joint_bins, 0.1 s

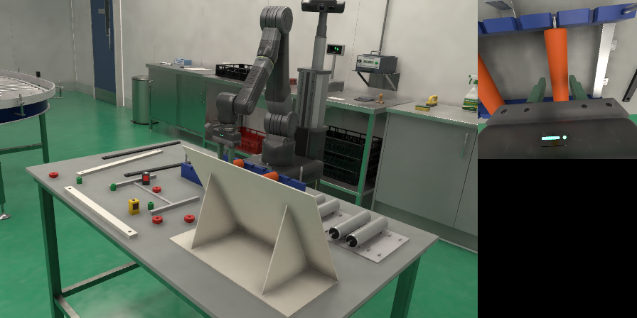R joints -14 23 114 0 42 14, 397 14 78, 0 0 -100, 0 -100 0, 47. Torso joints 456. Base. Camera 1420 1067 569, -69 -66 -31, -71 71 6

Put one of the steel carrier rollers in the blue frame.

118 127 126 128 132 138 109 128 128 128 128
